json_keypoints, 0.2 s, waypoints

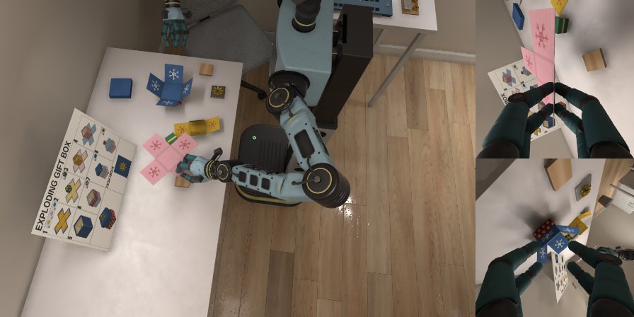R 510 -166 946, -15 78 -61, -76 31 57, 39, tips 19 -28 131, 19 28 131, -19 28 131, -19 -27 131. L 373 376 993, 75 -17 -64, -55 39 -74, 0, tips 18 5 131, 19 -6 132, -19 -7 130, -19 4 131. Base. Camera 165 760 2118, 3 -37 -93, -99 -13 2
{"right": {"points": [527.4, -259.3, 1019.6, 532.5, -175.5, 928.8, 487.5, -157.0, 962.9], "thumb": [18.8, -28.1, 130.7], "index": [18.6, 27.5, 130.6], "middle": [-18.6, 27.6, 131.3], "ring": [-18.6, -27.4, 130.6]}, "left": {"points": [282.9, 395.7, 1069.7, 367.1, 379.6, 985.2, 378.2, 371.9, 1000.0], "thumb": [18.5, 4.7, 131.0], "index": [18.6, -6.5, 131.5], "middle": [-18.6, -7.2, 130.3], "ring": [-18.6, 4.2, 130.7]}, "base": [0.0, 0.0, 0.000]}

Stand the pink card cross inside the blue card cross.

{"right": {"points": [520.9, -266.9, 1015.8, 527.0, -175.1, 933.1, 487.8, -155.4, 973.8], "thumb": [18.8, -28.3, 130.6], "index": [18.6, 27.2, 130.8], "middle": [-18.6, 28.0, 131.5], "ring": [-18.6, -27.0, 130.8]}, "left": {"points": [304.3, 363.0, 1085.9, 385.8, 334.2, 1002.1, 395.5, 325.0, 1017.0], "thumb": [18.5, -10.2, 123.4], "index": [18.6, 16.6, 117.9], "middle": [-18.6, 12.6, 119.1], "ring": [-18.6, -16.5, 118.4]}}
